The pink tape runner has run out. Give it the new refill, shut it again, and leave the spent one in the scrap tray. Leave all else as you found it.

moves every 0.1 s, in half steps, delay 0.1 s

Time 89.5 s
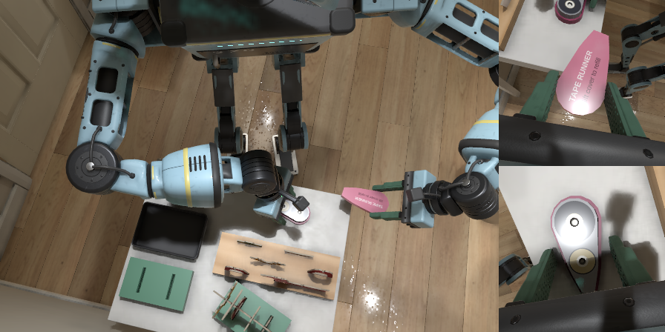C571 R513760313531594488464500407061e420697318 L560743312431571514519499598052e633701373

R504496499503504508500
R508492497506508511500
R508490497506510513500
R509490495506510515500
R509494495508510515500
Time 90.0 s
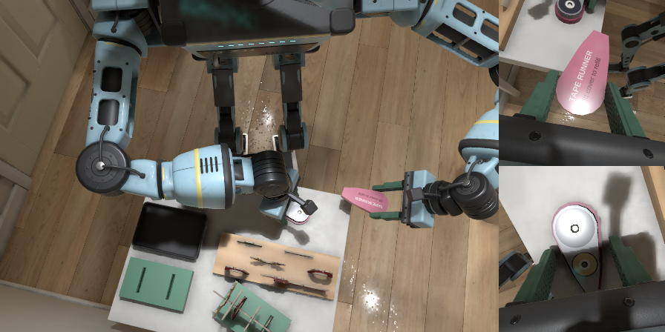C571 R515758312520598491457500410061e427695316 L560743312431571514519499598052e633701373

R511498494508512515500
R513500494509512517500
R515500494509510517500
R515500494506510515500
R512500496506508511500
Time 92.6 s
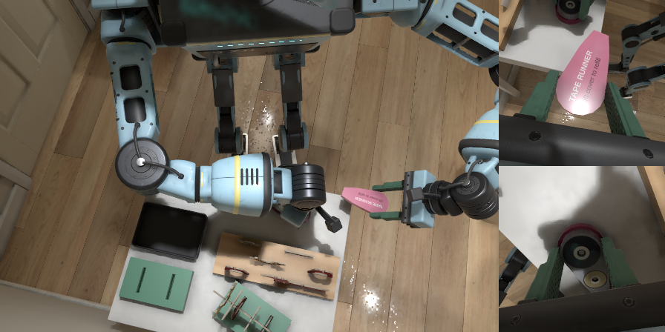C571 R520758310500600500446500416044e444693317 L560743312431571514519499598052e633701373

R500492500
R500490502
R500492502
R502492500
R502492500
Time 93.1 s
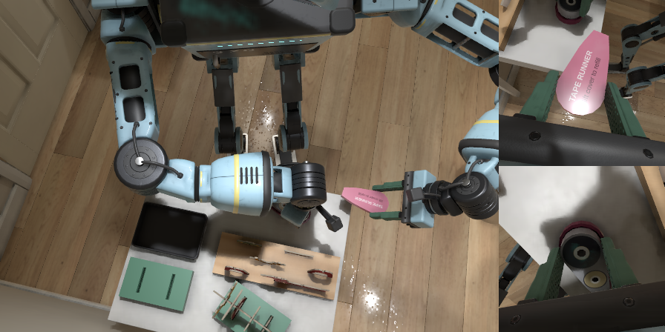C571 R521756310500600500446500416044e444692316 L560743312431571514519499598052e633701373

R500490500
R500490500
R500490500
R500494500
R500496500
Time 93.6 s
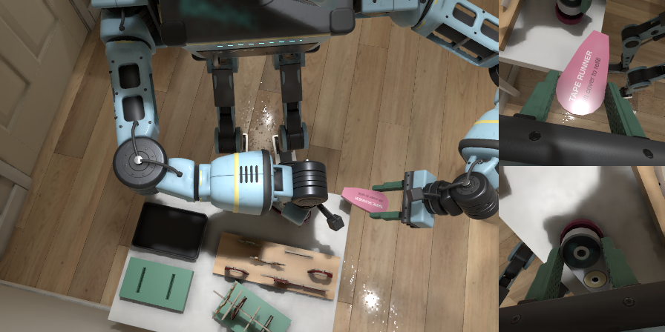C571 R521754310500600500446500416044e444691316 L560743312431571514519499598052e633701373

hold
R500498500
hold
hold
R496496501500504500500
R492488499500510500500
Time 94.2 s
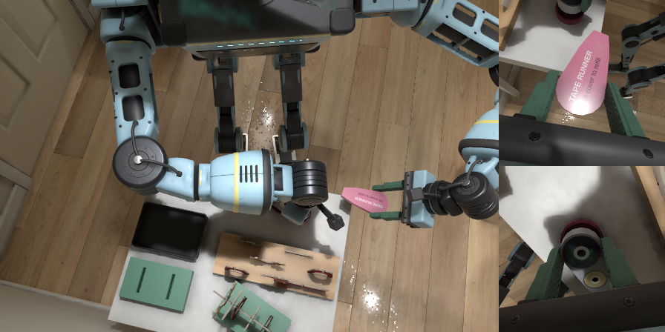C571 R520753310500600500445500417044e444690316 L560743312431571514519499598052e633701373

R488480498500516500500
R484474498500520500500
R478472499500526500500
R476472500500528500500
R476476500500530500500
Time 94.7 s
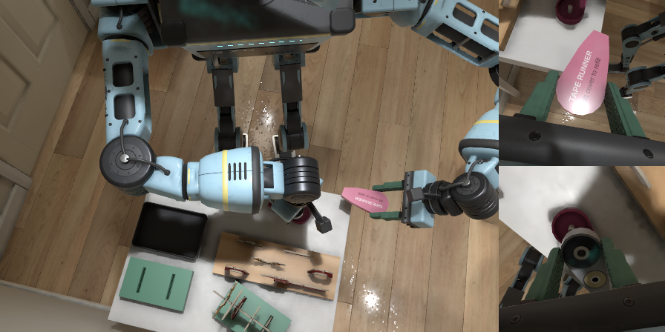C571 R515746310500600499429500430044e438687315 L560743312431571514519499598052e633701373

R476484500500530500500
R473492498500530500500
R471496496500530500500
R467498497500530500500
R465500497500532502500
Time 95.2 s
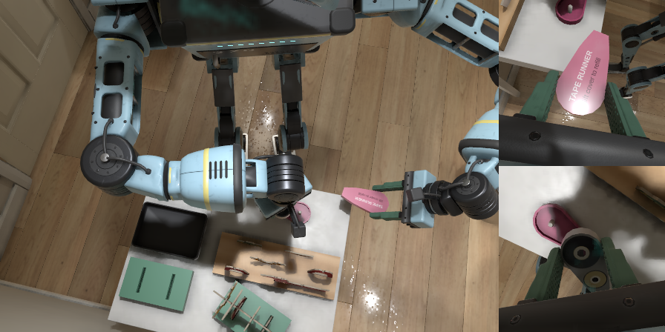C571 R508744309500600499411500453044e430686315 L560743312431571514519499598052e633701373

R459500498502534502500
R457500498502534500500
R453498495500536500500
R453498495500536500500 L500500500
R455498495500538500500
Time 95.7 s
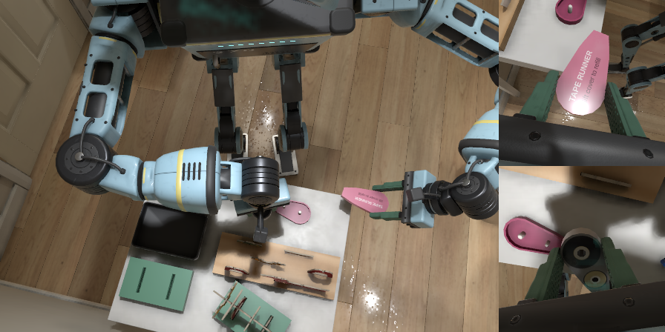C571 R495743308500600500401500485044e418686316 L560743312431571513519499598052e633701373

R455498495500538500500
R452498493500538500500
R450498493500538500500e455496513
R451500495500538500500e457490513
R453500499500538500500e458494515 Le502494500
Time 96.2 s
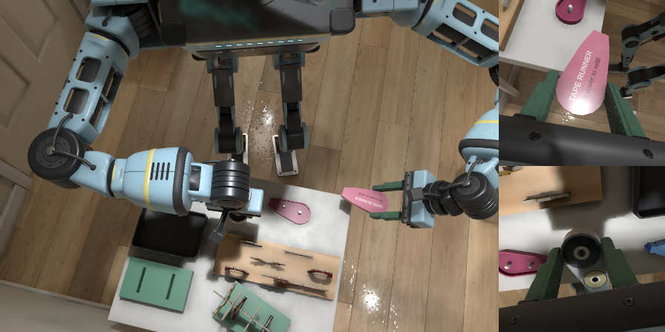C571 R482743306500600499402500522044e406685319 L560743312431571513519499598052e633701373

R455498497500538502500
R458498492500536502500
R461502496500534500500
R463502498500534500500
R465500497500534500500
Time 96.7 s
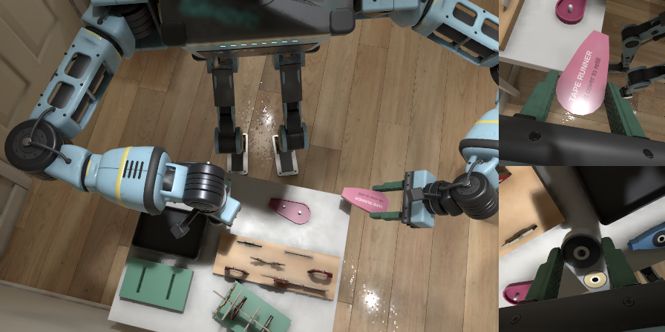C571 R471743305499600500416499554044e396685324 L560743312431571513519499598052e633700373

R467500495500534500500
R467500495500536500500
R467500495500536500500
R467502497500536500500
R467502497500536500500
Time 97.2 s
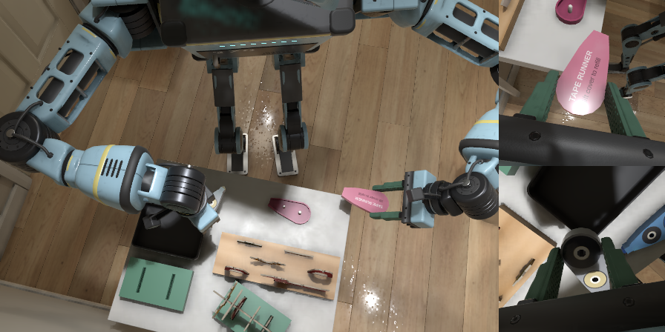C571 R461743304499600500439500579044e388686328 L560743312431571513519499598052e633700373

R467502497500536500500
R467500497500536500500
R467502499500536500500
R469504499500536500500e476494518
R469504497500534500500
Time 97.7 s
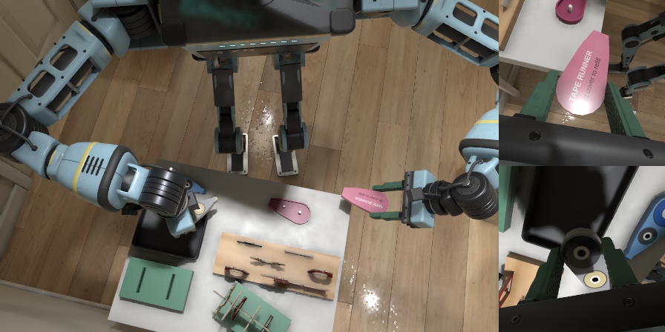C571 R452744303500600500469500595044e381686333 L560743312431571513519499598052e633700373

R469502497500534500500
R469502497500534500500
R471502496500532500500
R473502496500530500500
R475502498500528500500
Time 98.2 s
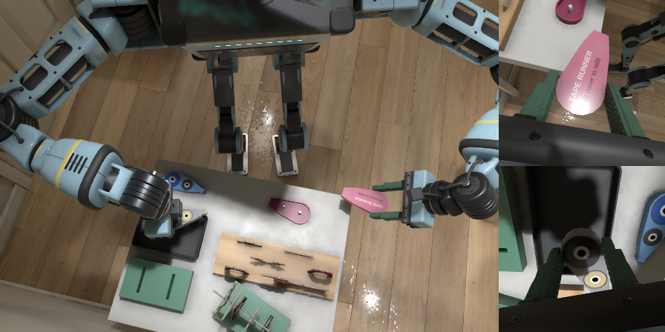C571 R444744302500600500500500600044e376686338 L560743312431571514519499598052e633700373

R475504498500528502500
R477504497500526500500
R481504497500522500500
R484504498500520500500
R486506500500516500500
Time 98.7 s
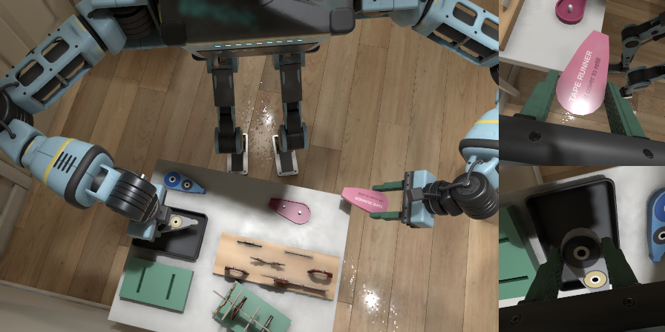C571 R438746301500600501524500597044e373687341 L560743312431571514519499598052e633700373

R488508500500514500500
R492512499500512500500
R494518499500510500500
R494528499500508500500
R494534499500508500500
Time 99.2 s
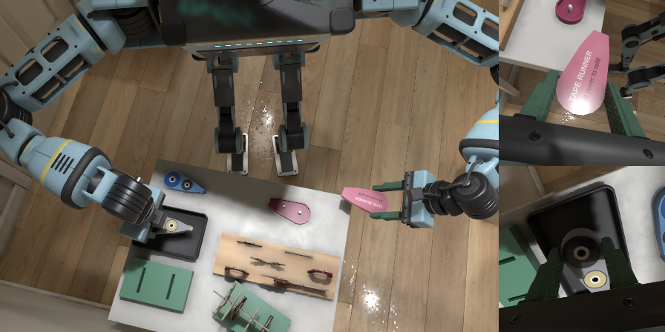C571 R436750301500600501534499594044e371689343 L560743312431571513519499598052e633700373

R496536501500508500500
R496534501500506500500
R498526500500504500500e500504500
R500518498
R502508498498502500500
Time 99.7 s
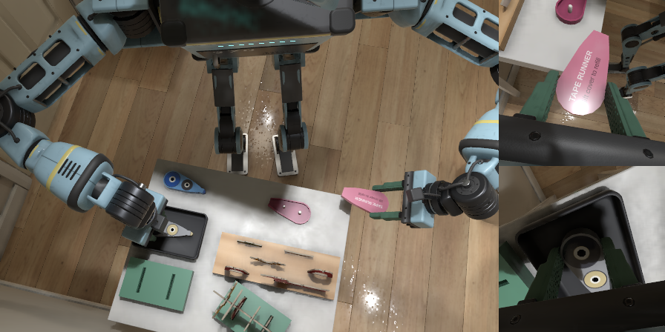C571 R435758301500600501539499592044e372691343 L560743312431571514519499598052e633700373

R500502500
hold
hold
R500502502502500500514
R500502502502500500513
hold
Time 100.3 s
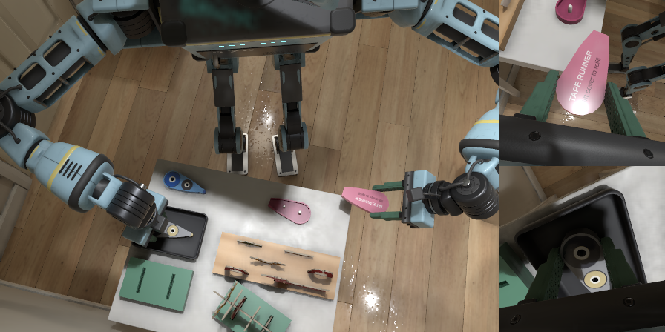C571 R435758301500600501540499592052e372691343 L560743312431571513519499598052e633700373

hold
hold
hold
R498492498
R498484498
R500476500
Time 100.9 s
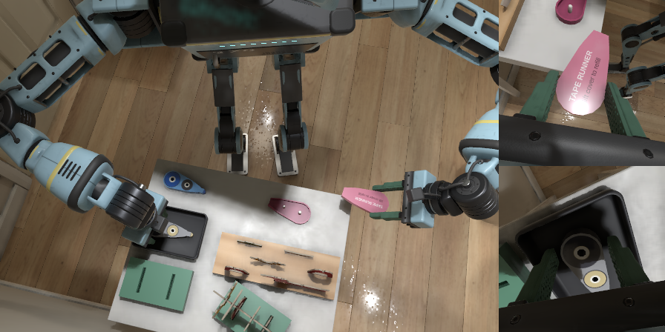C571 R435757301500600501540499592057e371691343 L560743312431571514519499598052e633700373

R500470502
R500470502
R501476504
R504482512500502500500
R506486523500504500500
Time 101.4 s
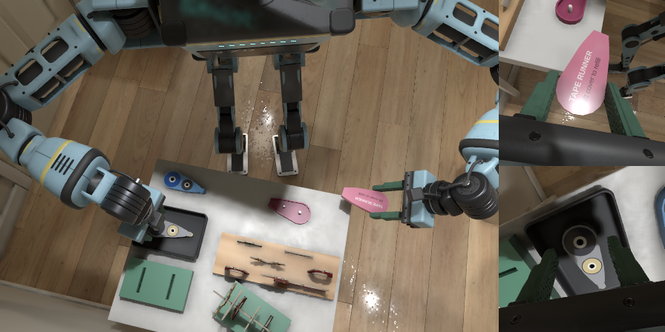C571 R435750303500600501540499592057e371688343 L560743312431571514519499598052e633700373

R510490537500506500500
R514492549500508500500
R516494552500508500500
R516494552500508500500e493494507
R516500552500508500500
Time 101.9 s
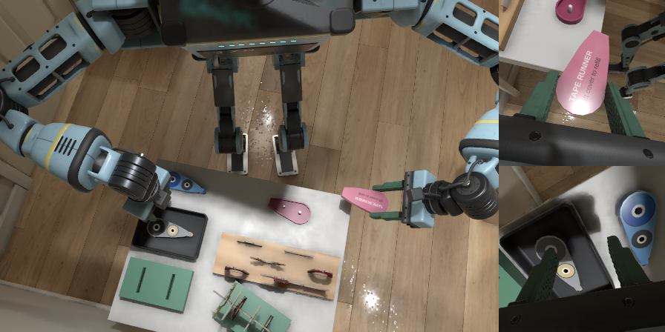C571 R439748315500600500546500589057e368688346 L560743312431571514519499598052e633700373

R516504552500508500500
R516512552502508500500
R517516548502508500500
R514516540500506500500
R509516529500504500500
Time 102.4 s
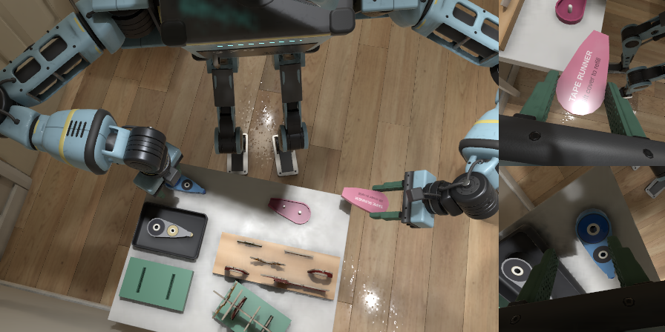C571 R443750328500600500553500585057e368690346 L560743312431571514519499598052e633700373

R502516516
R499518508
R499520504
R498520502
R498520500
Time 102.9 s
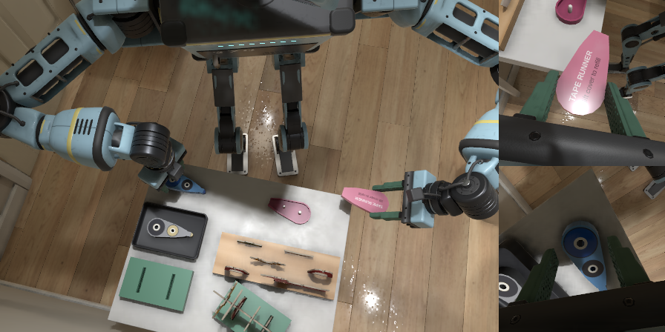C571 R443756331500600501553500585057e368693347 L560743312431571514519499598052e633700373

R500518500
R500512500
R500508500
R500504500500502500500
hold
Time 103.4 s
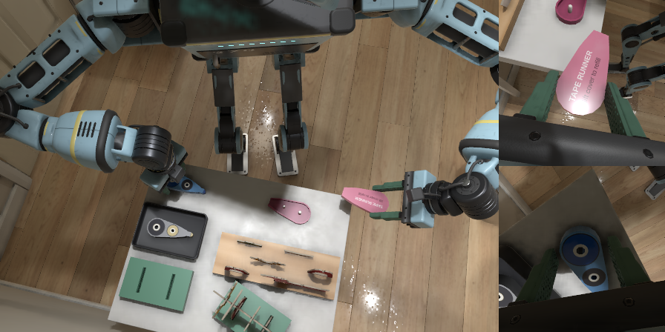C571 R443759331500600501554500584057e369694347 L560743312431571514519499598052e633700373

hold
R498502498500500500494
R496502499
R498502500500500500493
hold
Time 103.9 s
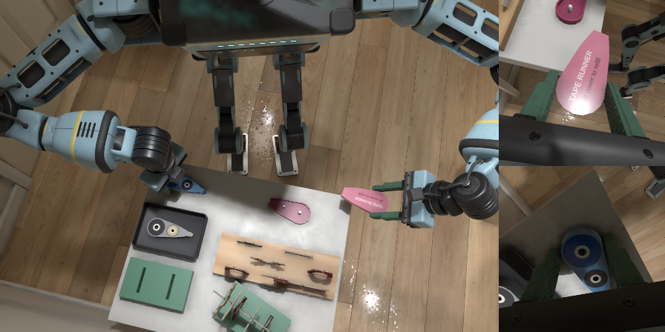C571 R443759331500600501554500584045e368694347 L560743312431571514519499598052e633700373

R500500500500500500493
hold
hold
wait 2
R500492500500496500500e500490498
R500484500500494500500e501484496
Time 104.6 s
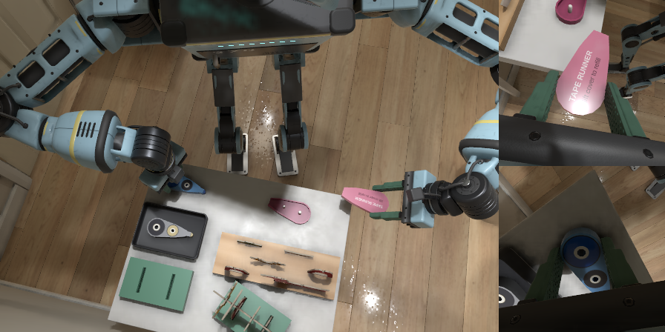C571 R443759331500600501554500584044e368694347 L560743312431571514519499598052e633700373

R502476500500492500500
R504468499500488500500
R504464497500484500500
R506466497500482500500
R506472497500480500500
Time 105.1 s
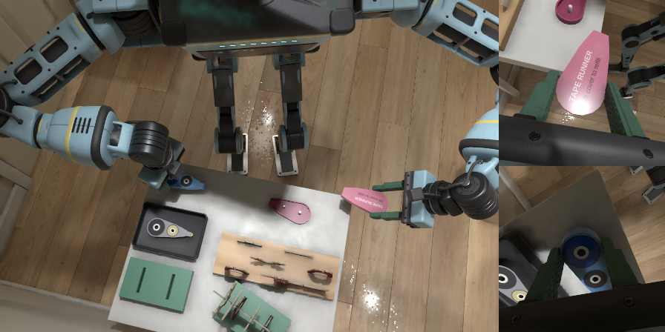C571 R443751331500600500544500590044e368689346 L560743312431571514519499598052e633700373

R508478497500480500500
R510486498502482500500
R510492497500480500500
R512494496500478500500
R513494494500476500500
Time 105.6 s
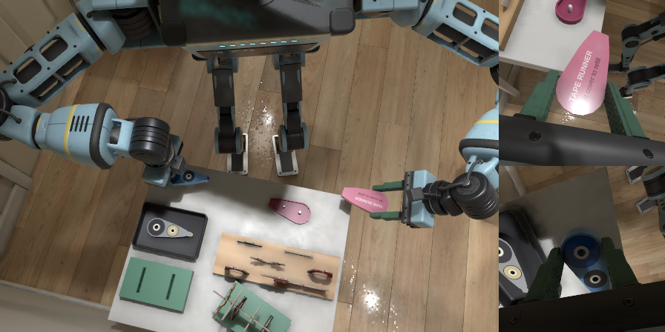C571 R446747330500600501526500597044e371688343 L560743312431571514519499598052e633700373

R515494494500474500500
R519494493500474500500
R521496495500472500500
R524496496500470500500e519494479
R523496494500468500500e521492479
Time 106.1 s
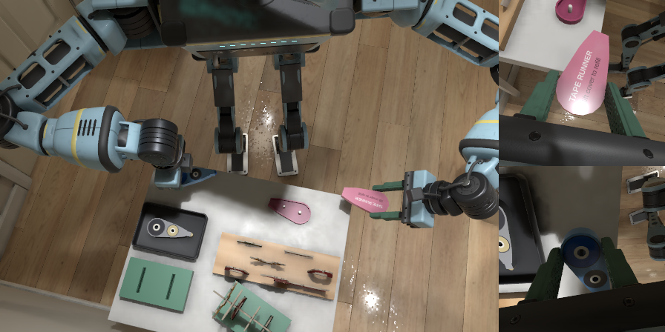C571 R451745328499600501500499600044e375687338 L560743312431571514519499598052e633700373

R525496492500468500500e523494478
R527498492500468500500
R527498492500466500500
R529498491500466500500
R531496491500466498500
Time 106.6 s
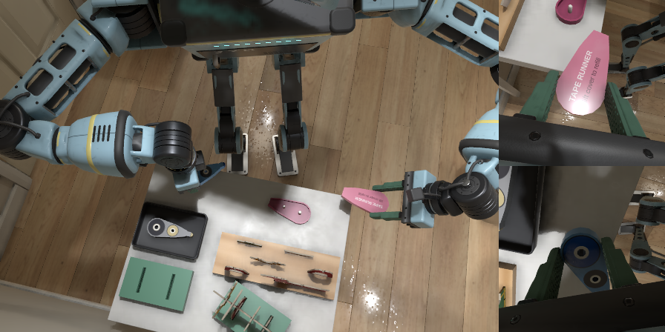C571 R458744326499600500469499595044e383687332 L560743312431571514519499598052e633700373

R531496493500466498500
R531498493500466500500
R531500491500464500500
R533500489500464500500
R531498491500464500500
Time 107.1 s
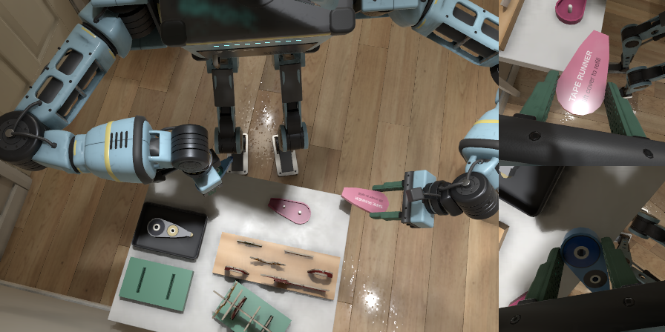C571 R467744324499600500439499579044e391687326 L560743312431571514519499598052e633700373

R529496491500466500500e530492483
R529498493500466500500e528490484
R529500493500468498500
R529500493500468498500
R529498491500468500500
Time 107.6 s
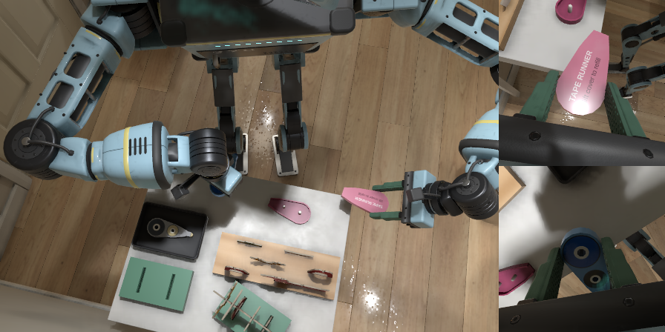C571 R476743322500600500417500556044e399686322 L560743312431571514519499598052e633700373

R529500490498468500500
R529500490498470500500
R531500491500468500500
R533500491500466500500
R535500491500466500500
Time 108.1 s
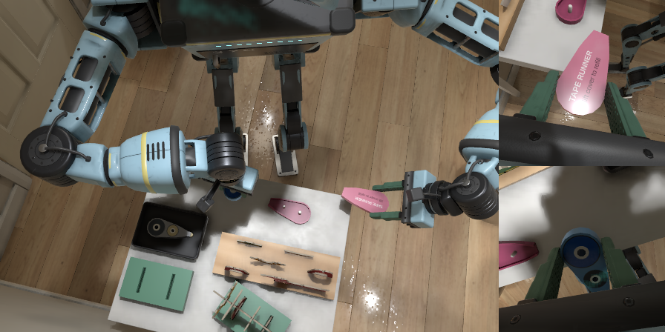C571 R484743319499600500404500527044e408686319 L560743312431571514519499598052e633700373

R537500492500466500500
R537500492500464500500
R535500491500464500500
R535500491500466498500
R537500490500466498500
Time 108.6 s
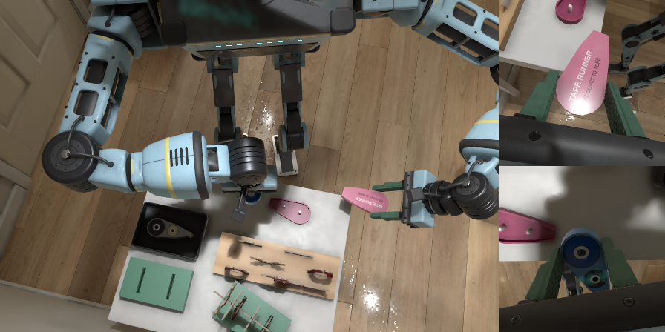C571 R494743317499600500400499494044e418686316 L560743312431571514519499598052e633700373

R537500492500464500500
R537500492500464500500
R537500488498468500500
R536500486498468500500
R535502489500468500500
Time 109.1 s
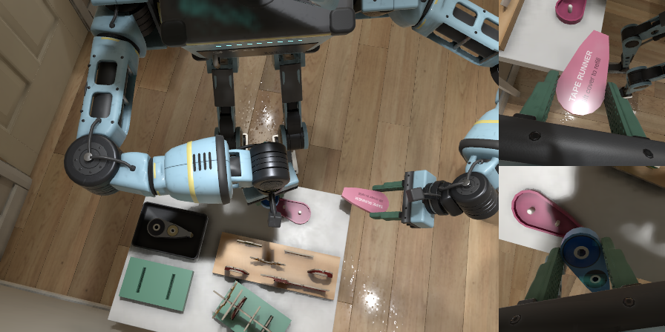C571 R504743314500600499408499462044e428686315 L560743312431571514519499598052e633700373

R533506493500470500500
R529506493500472500500
R527504490500472500500
R525502492500474498500
R525504494500476498500
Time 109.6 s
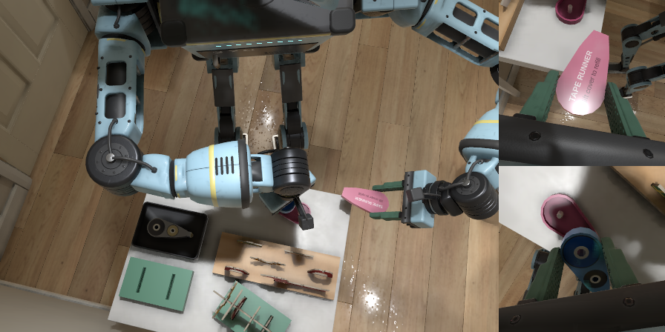C571 R513745312500600499422499437044e436686315 L560743312431571514519499598052e633700373

R521504493500478500500
R519506493500480500500
R516504496500484500500
R512504498500486500500
R508508499500488500500
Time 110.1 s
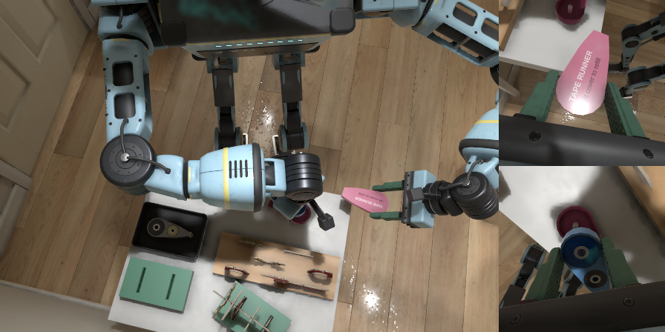C571 R518746311500600500435500424044e441687316 L560743312431571514519499598052e633700373

R506512499500490500500
R506518499500490500500
R504522499498490500500
R504524499498492500500
R504522499500494500500
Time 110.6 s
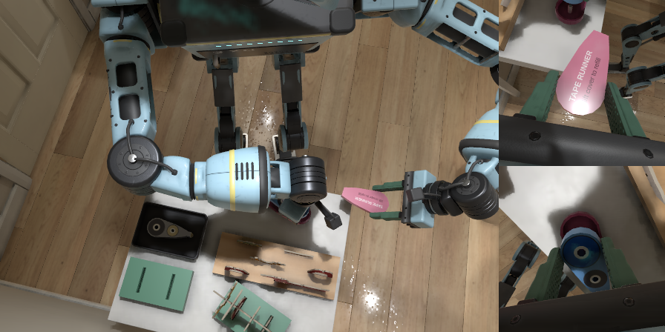C571 R520750310500600499443499418044e443689316 L560743312431571514519499598052e633700373

R504518499500496500500
R504512499
R502506500500498500500
hold
hold
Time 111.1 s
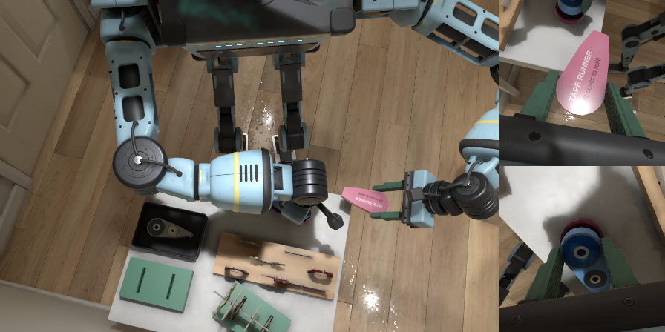C571 R521754310500600499446499416044e444691316 L560743312431571514519499598052e633700373

hold
R500500498
R500502498
R500504498
R500506498
R500506500
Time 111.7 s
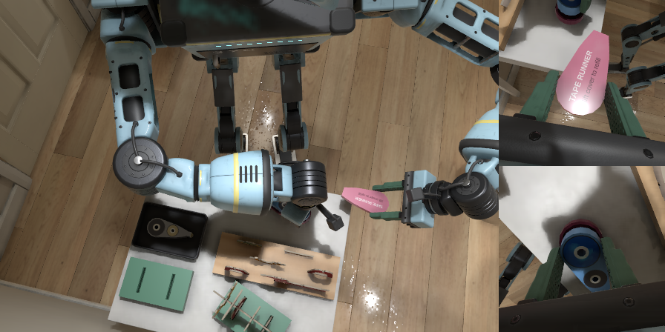C571 R520755310500600499446499416044e444691316 L560743312431571514519499598052e633700373

R500508500
R500508500
R500510500
R498510502
R498508502
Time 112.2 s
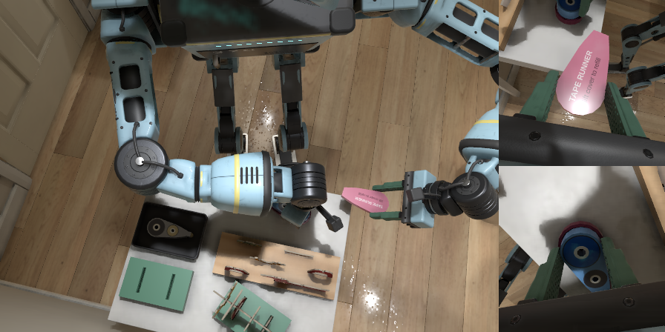C571 R520757310500600499446499416044e444693316 L560743312431571514519499598052e633700373

R500508500
R500506500
hold
R500500500
hold
hold
R500502500
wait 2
R500504500500500500515
